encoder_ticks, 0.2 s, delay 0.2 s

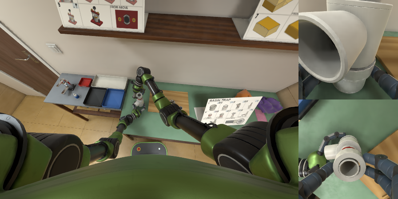R joints -26 31 64 39 -107 76, 543 77 983, 0 1 -100, 73 -68 0, 44, tips 0 -30 145, 12 31 147, -12 31 146. L joints -3 1 44 110 -56 -38, 538 80 827, 94 -26 -24, -26 -96 0, 53, tips 0 37 145, 12 -35 146, -12 -31 146. Torso joints 778. Base. Camera 98 0 1764, 46 -1 -89, -2 -100 0
1754,2397,2777,2493,833,2918,44,0,-30,145,12,31,147,-12,31,146,2009,2064,2553,3301,1407,1615,53,0,37,145,12,-35,146,-12,-31,146,778,0,0,2048

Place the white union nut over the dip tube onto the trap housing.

1748,2427,2702,2461,794,2790,29,0,-17,142,12,20,144,-12,19,144,2009,2064,2553,3301,1406,1615,38,0,12,140,12,-14,141,-12,-11,141,778,0,0,2048
